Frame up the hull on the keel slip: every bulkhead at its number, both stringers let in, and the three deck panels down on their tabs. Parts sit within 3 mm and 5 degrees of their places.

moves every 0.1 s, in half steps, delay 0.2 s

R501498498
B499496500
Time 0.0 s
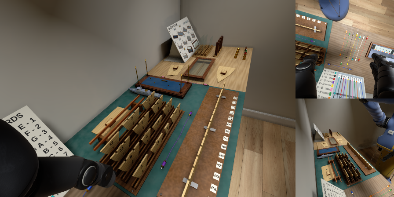C536 R471547254500600500465500406153t500408677i515590678m485590678e528450346

B497484500
B494470500
B491458500
B490451500
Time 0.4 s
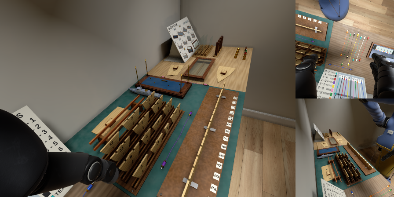C536 R473548256501600500465501406153t500408677i515590678m485590678e529450348

B490449500
B490453500
B492462500
B495475500
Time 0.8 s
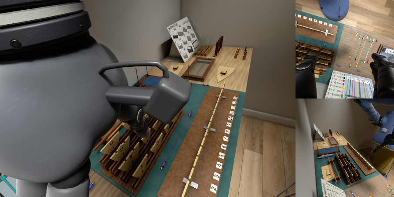C536 R485547276500600500465500406153t500408677i515590678m485590678e540450365

hold
hold
hold
hold
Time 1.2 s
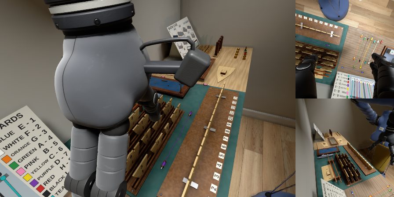C536 R489547282500600500465500406153t500408677i515590678m485590678e545450374

hold
hold
hold
hold
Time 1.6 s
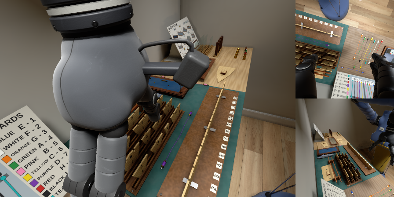C536 R489547283500600500465500406153t500408677i515590678m485590678e546450375

hold
hold
R502498500
Re494500501
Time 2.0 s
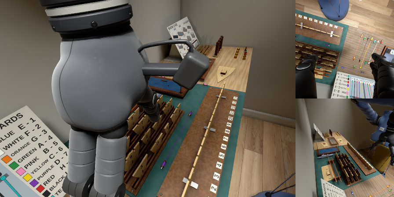C536 R489547282500600500465500406153t500408677i515590678m485590678e546450374

hold
Re492496502
Re492496502
Re492492502
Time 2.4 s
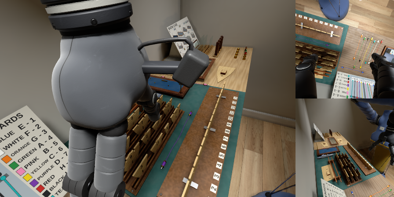C536 R489548283500600500465500406153t500408677i515590678m485590678e545449375

Re490494502
R501500498e490492502
Re490490502
Re488490503
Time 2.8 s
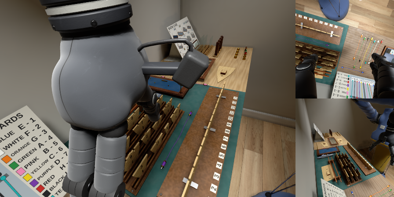C536 R489547282500600500465500406153t500408677i515590678m485590678e544448375

Re488488503
Re488488503
Re488488503
Re488486503
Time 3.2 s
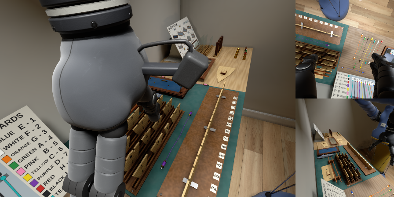C536 R489548282500600500465500406153t500408677i515590678m485590678e541444376

Re488486503
Re488488503
Re490488500
Re490488500
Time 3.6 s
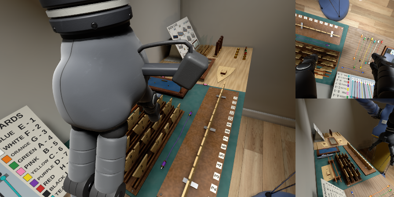C536 R489548283500600500465500406153t500408677i515590678m485590678e540441376

Re490488500
Re490488500
Re490488500
Re490488500
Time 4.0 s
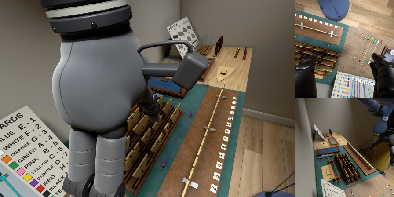C536 R489548283500600500465500406153t500408677i515590678m485590678e537436376

Re490486500
Re492486500
Re492488500
Re492490500
